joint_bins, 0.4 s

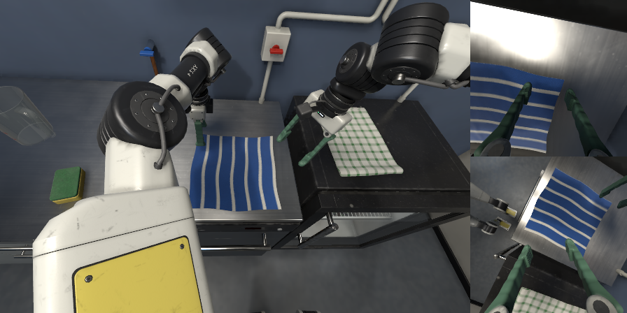R joints 154 2 -103 76 -70 37 -135, 590 50 1036, -5 25 -97, 80 59 11, 74. L joints 142 15 -127 48 -76 34 31, 751 322 896, 0 0 -100, 100 0 0, 74. Torso joints 317. Camera 258 252 1498, 54 -7 -84, -2 -100 7

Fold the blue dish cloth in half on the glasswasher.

109 123 124 95 135 120 152 130 125 127 128 126 130 127 128 129 128
